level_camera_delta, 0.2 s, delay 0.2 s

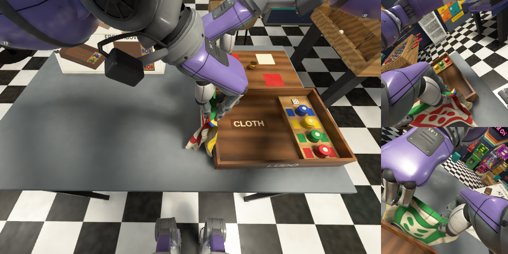R 42 238 290, 0 100 1, -100 0 -2, 0, tips 14 34 125, 23 48 125, 8 50 125, -10 43 55. L 47 239 169, 0 100 0, -100 0 -3, 1, tips 14 -36 126, 21 -52 126, 4 -52 126, -13 -48 122. Base. Head 0 60. Camera 428, 0 87 50, 100 0 0

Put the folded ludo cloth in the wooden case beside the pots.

R562561501499500500500t503524490i497489495m497490495r500500500 L560561502500500500499t503472489i498515493m501508496r500501499 B500500500
